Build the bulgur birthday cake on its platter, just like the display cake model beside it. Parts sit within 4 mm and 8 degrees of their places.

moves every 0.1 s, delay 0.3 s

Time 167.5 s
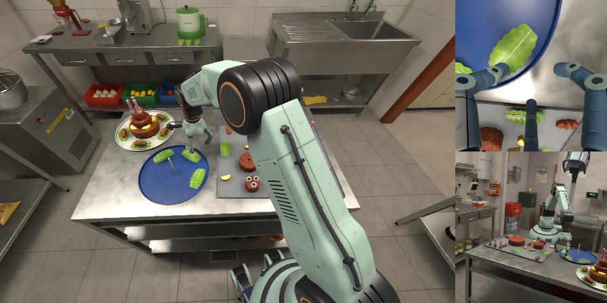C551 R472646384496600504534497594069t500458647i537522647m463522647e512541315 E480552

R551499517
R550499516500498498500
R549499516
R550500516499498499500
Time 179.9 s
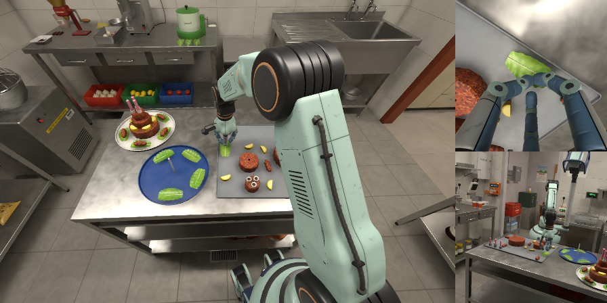C551 R495647383500600500497500600011t500495647i509505647m478513646e522537315 E480552

R501515502t500505497i495497496m504497498
R501515502t500501500i496497499m503498501
R500511501m502499501
R500506500m502499501
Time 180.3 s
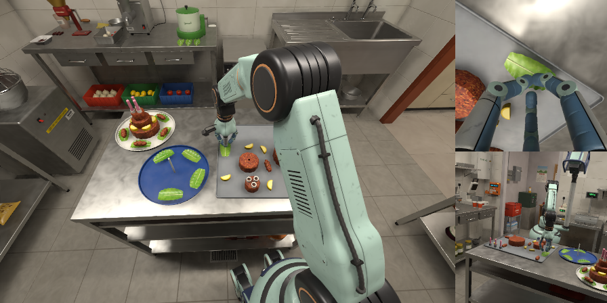C551 R496652383500600500497500600008t500496646i508505647m480511645e521538316 E480552

R502503499t500501499m504498500
R507502499
R512502500m502498501
R514501500t500502499m502498501
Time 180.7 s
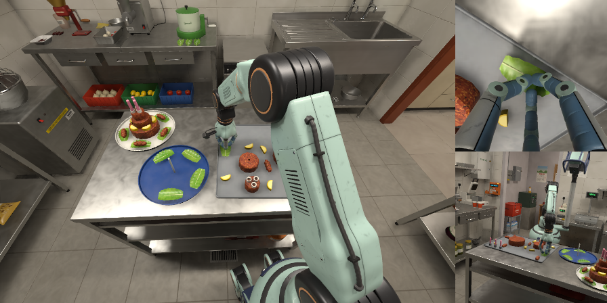C551 R496654383500600500497500600006t500494648i507504649m485509646e521540318 E480552

R512499500m503498501
R506494500m503498500
R501489500m504497500
R500484500m504497500
